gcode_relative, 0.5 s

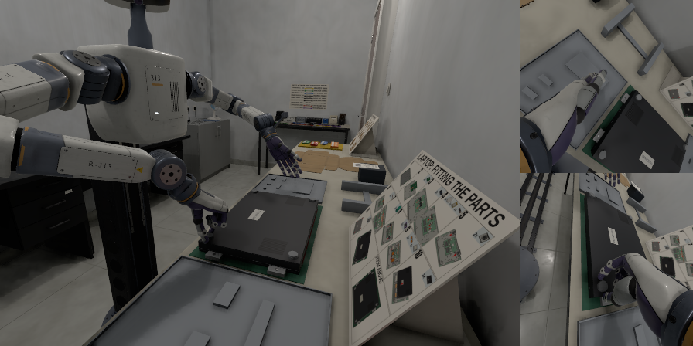R 382 -191 35, -1 1 -100, 49 87 0, 8, tips 1 30 124, 29 63 126, 6 44 70, -10 41 63, -21 40 57. L 465 256 110, 30 -81 -50, -54 -58 61, 30, tips 56 -104 74, 27 -143 97, 4 -154 102, -18 -145 97, -40 -123 85. Base. Camera 688 -690 380, -31 90 -30, 94 33 3

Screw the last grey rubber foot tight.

T1 G91 G1 X0.0 Y0.0 Z0.0 A0.0 B0.0 C0.0 S0.0
T1 M100 (thumb) 11.7 8.1 0.0
T1 M100 (index) -6.4 -9.6 -2.8
